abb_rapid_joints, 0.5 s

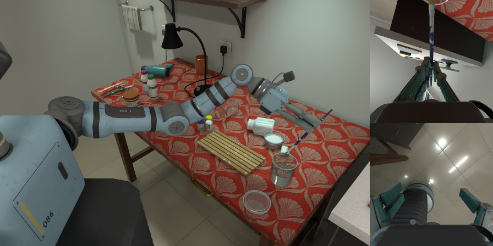R joints 70 0 45 0 -115 0, 553 -212 68, 0 0 -100, 0 -100 0, 120. L joints 67 20 56 48 -72 158, 693 269 222, 79 -42 -45, 37 91 -21, 6. Torso joints 188. Camera 417 -304 651, -10 80 -59, 99 7 -7
T_ROB_R: MoveAbsJ [69.7,0.0,45.4,0.0,-115.2,0.0], vmax, fine, tool0;
T_ROB_R: g_MoveTo 120.0;
T_ROB_L: MoveAbsJ [67.3,20.0,55.5,47.8,-72.3,158.2], vmax, fine, tool0;
T_ROB_L: g_MoveTo 6.4;
Set_torso [188.4];

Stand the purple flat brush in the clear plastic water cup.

T_ROB_R: MoveAbsJ [69.6,0.0,45.5,0.0,-115.1,0.0], vmax, fine, tool0;
T_ROB_L: MoveAbsJ [61.8,20.5,59.2,49.3,-70.3,158.0], vmax, fine, tool0;
T_ROB_L: g_MoveTo 0.0;
